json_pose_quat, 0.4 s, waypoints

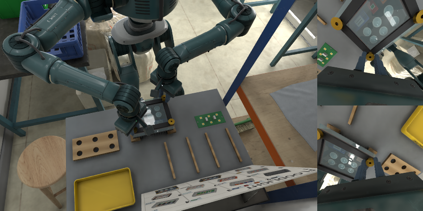R 474 -261 79, 0 1 -100, 52 -86 -1, 22. L 399 -99 81, 1 0 -100, -92 -39 0, 24. Base. Camera 759 -321 738, -44 24 -86, 44 90 3
{"right": {"position": [0.474, -0.261, 0.079], "rotation": [0.003, -0.963, -0.269, 0.001], "gripper": 0.022}, "left": {"position": [0.399, -0.099, 0.081], "rotation": [0.000, 0.833, -0.553, 0.004], "gripper": 0.024}, "base": [0.000, 0.000, 0.000]}

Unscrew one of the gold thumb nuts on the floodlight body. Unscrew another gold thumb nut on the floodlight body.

{"right": {"position": [0.473, -0.261, 0.079], "rotation": [0.005, -0.733, -0.680, -0.003], "gripper": 0.000}, "left": {"position": [0.398, -0.098, 0.081], "rotation": [0.004, 0.989, -0.145, -0.002], "gripper": 0.000}}
